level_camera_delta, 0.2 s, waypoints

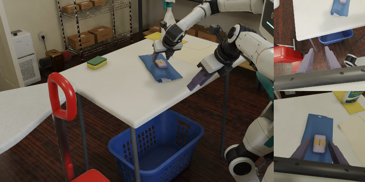R 100 633 1369, -17 75 64, 96 0 27, 63. L 189 515 893, -36 82 45, 78 0 63, 40. Camera 687, -2 51 86, 100 3 0

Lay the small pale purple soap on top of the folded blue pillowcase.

R498453488495494498502 L500500500
